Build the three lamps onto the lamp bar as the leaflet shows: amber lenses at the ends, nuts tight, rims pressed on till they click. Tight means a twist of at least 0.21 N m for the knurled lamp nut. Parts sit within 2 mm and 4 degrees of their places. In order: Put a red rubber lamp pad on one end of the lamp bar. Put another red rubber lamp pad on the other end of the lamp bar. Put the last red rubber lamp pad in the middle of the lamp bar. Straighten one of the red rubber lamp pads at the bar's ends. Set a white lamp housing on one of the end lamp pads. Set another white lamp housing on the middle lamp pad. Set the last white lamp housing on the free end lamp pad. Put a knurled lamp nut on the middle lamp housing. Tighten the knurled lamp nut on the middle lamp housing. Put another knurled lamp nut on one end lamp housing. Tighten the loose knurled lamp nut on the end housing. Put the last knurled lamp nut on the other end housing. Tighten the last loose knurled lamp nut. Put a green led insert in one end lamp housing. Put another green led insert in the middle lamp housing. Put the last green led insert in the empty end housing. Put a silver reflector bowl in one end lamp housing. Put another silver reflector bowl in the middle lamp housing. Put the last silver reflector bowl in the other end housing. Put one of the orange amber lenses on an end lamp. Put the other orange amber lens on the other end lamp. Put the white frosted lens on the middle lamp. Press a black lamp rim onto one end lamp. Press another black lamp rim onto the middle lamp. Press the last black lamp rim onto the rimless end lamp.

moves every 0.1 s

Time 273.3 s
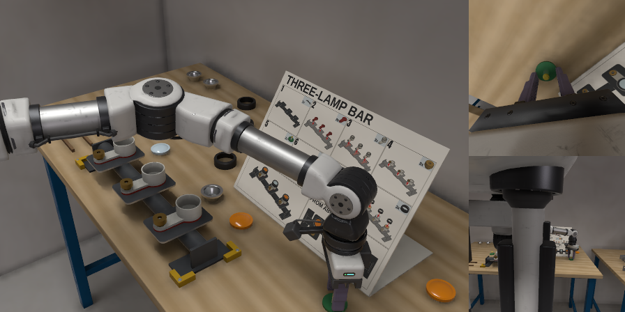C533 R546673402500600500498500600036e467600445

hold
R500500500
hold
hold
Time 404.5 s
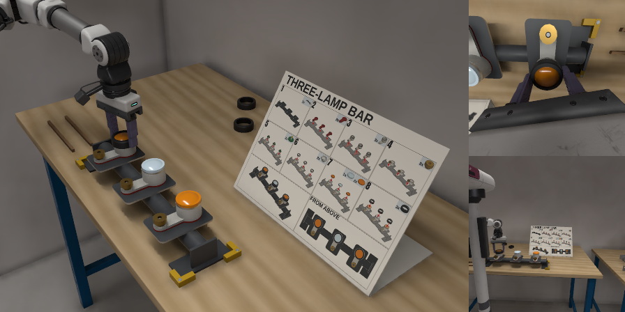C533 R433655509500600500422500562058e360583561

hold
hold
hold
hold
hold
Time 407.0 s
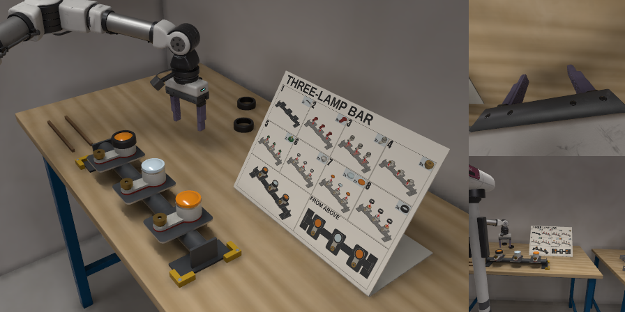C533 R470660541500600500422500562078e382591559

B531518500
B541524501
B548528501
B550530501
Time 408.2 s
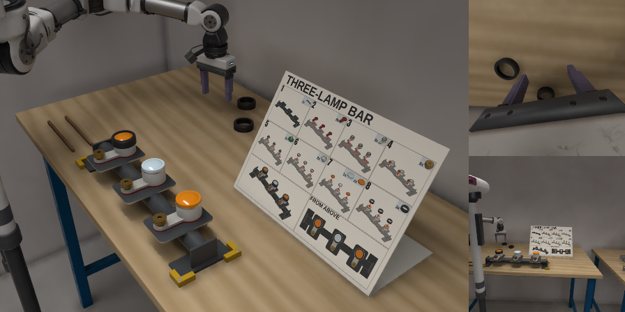C533 R486660582500600500421500562078e398591601

hold
hold
hold
R507498505
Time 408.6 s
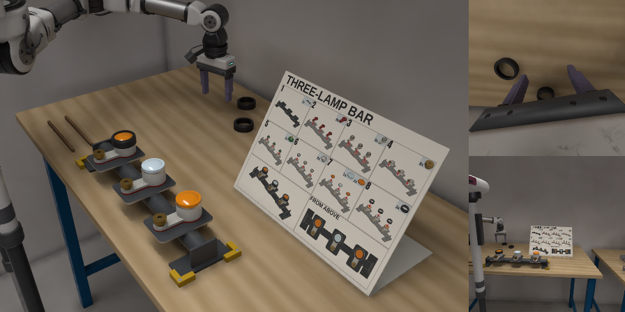C533 R486660583500600500421500562078e398591601

R515496512
R524496518
R530496522
R533501524
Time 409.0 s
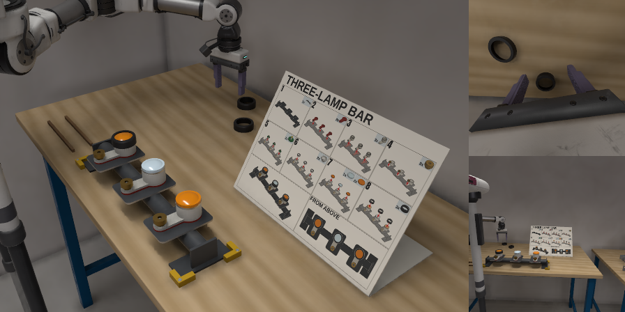C533 R497659591500600500421500562078e406591599

R533507524
R527513520
R519517514
R511517508
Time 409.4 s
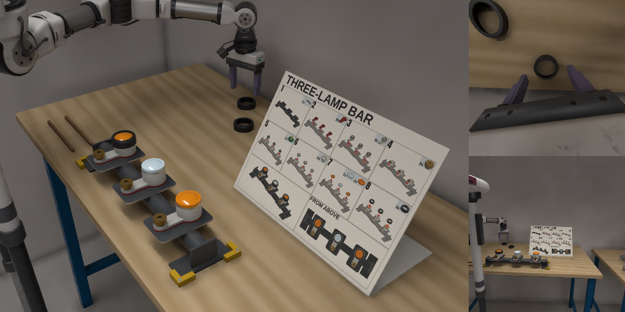C533 R507665599499600499421500562078e417596593

R506513504
R503507501
hold
R500500500
hold
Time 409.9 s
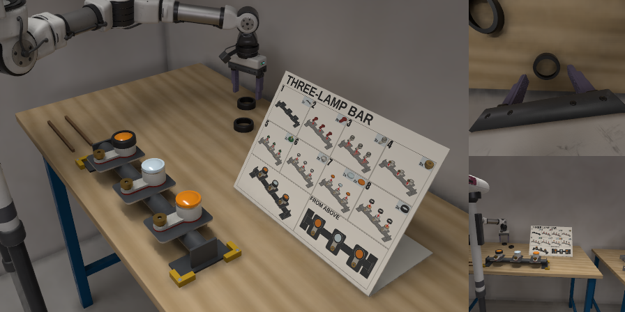C533 R508667599500600500421500562078e419598592

hold
R499506499
R499512499
R499516499
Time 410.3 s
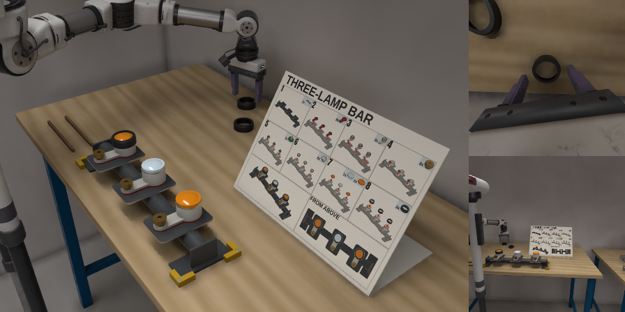C533 R508671599500600500421500562078e419599592

R500516499
R500513499
R500509500
R500505500
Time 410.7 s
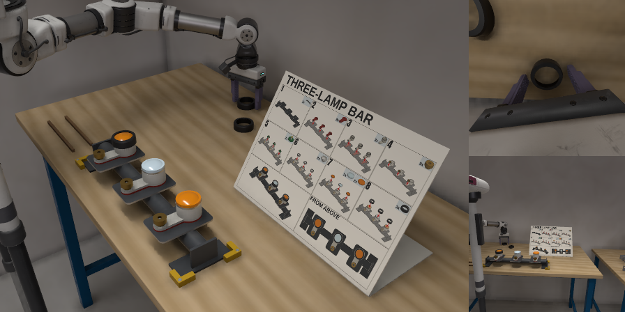C533 R508676599500600500421500562078e419602592

hold
hold
R500500500500500499460
R500500500500500499460
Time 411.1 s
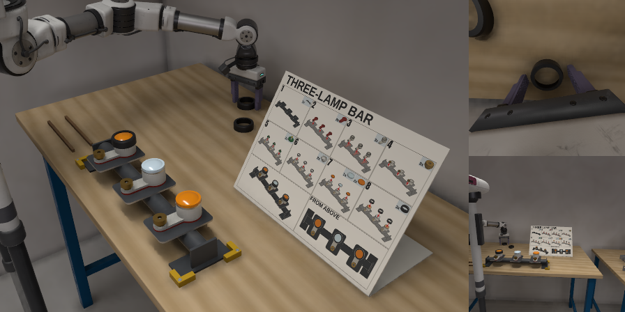C533 R508676599500600500421500562078e419602592

R500500500500500500460
hold
R500500500500500500460
R500500500500500500460
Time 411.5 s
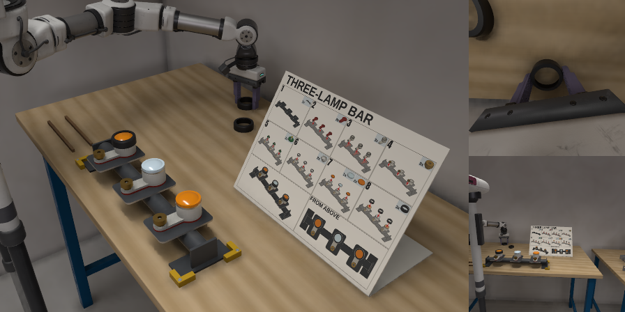C533 R508676599500600500421500562058e419602592

R500500500500500500490
R500500500500500500490
R500500500500500500490
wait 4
R500490500
R500480500
R499475500
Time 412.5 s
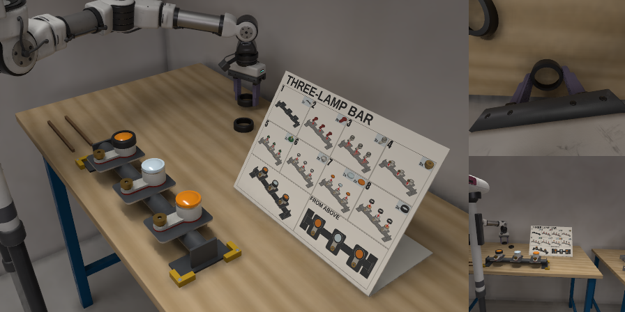C533 R508670599500600500421500562058e418599593

R499478500
R500487500
hold
hold
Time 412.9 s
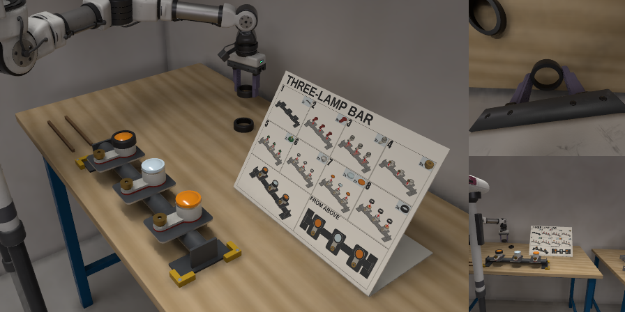C533 R508666599500600500421500562058e418597593

hold
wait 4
R495498491
R491496481
R487492471
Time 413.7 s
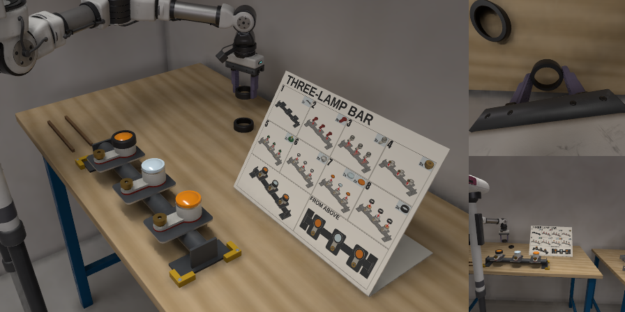C533 R506665595501600500421500562058e416596594

R483490463
R480488457
R478487454
R478486452
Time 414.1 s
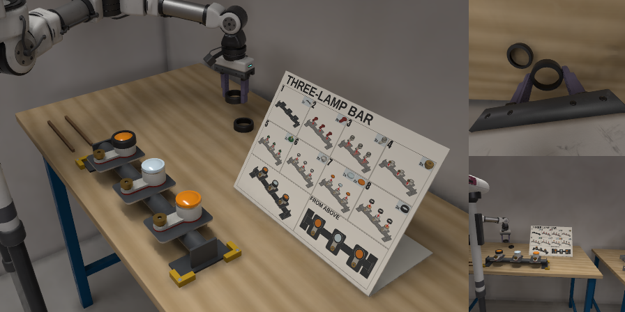C533 R497659574501600501421500562058e409590597

R478486452
R478485452
R478485453
R478485453
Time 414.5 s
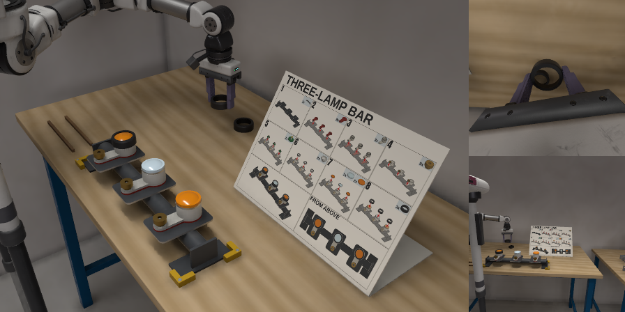C533 R489654556501600501421500562058e408586597

R478484452
R478485452
R479485453
R479486453
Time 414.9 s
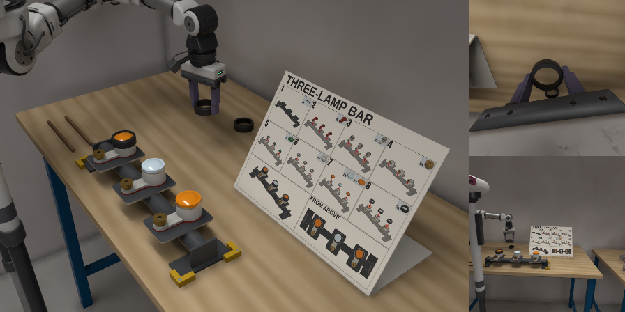C533 R480647535501600501421501562058e411580594

R478486452500500501500
R478487452
R478489452
R478491452
